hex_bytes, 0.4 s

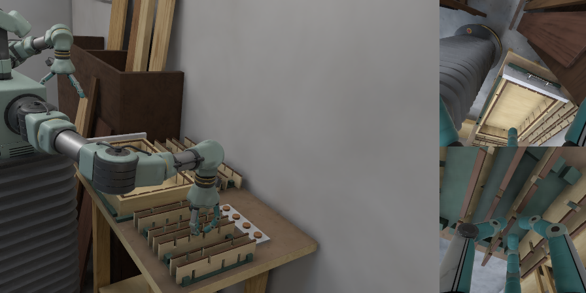R 10 641 956, 0 100 0, 56 0 -83, 22, tips 0 -19 147, 17 9 146, -16 10 146. L -617 450 1576, 0 100 0, 0 0 100, 142, tips 0 109 127, 95 -55 129, -95 -55 129. Base. Camera 715, 4 37 93, 99 -11 0

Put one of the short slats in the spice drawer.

802812878800800800D97800800800800800800800800800800800800800800800000800800800800800800800800800800800800
